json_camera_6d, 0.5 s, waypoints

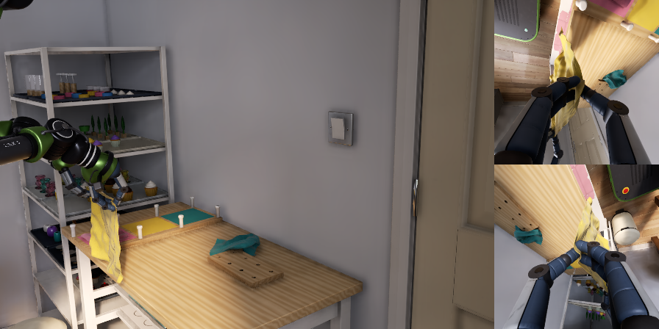R -342 97 1259, 13 78 62, -96 26 -13, 0, tips 0 -3 145, 12 7 148, -12 11 146. L -462 78 1421, 48 86 16, 57 -44 69, 0, tips 0 8 146, 12 -3 148, -12 -5 147. Base. Camera 1383, -3 -98 -21
{"right": {"position": [-0.342, 0.097, 1.259], "rotation": [0.267, 0.574, -0.774, -0.955, 0.263, -0.134], "gripper": 0.000, "thumb": [0.000, -0.003, 0.145], "index": [0.012, 0.007, 0.148], "middle": [-0.012, 0.011, 0.146]}, "left": {"position": [-0.462, 0.078, 1.421], "rotation": [-0.671, 0.238, 0.702, 0.568, -0.443, 0.693], "gripper": 0.000, "thumb": [0.000, 0.008, 0.146], "index": [0.012, -0.003, 0.148], "middle": [-0.012, -0.005, 0.147]}, "base": [0.000, 0.000, 0.000]}

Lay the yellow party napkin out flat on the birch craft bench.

{"right": {"position": [-0.339, 0.251, 1.293], "rotation": [0.267, 0.560, -0.784, -0.960, 0.224, -0.167], "gripper": 0.000, "thumb": [0.000, 0.003, 0.143], "index": [0.012, -0.001, 0.145], "middle": [-0.012, 0.007, 0.145]}, "left": {"position": [-0.458, 0.232, 1.452], "rotation": [-0.673, 0.233, 0.702, 0.596, -0.391, 0.701], "gripper": 0.000, "thumb": [0.000, -0.003, 0.141], "index": [0.012, 0.008, 0.143], "middle": [-0.012, 0.004, 0.143]}, "base": [0.000, 0.000, 0.000]}
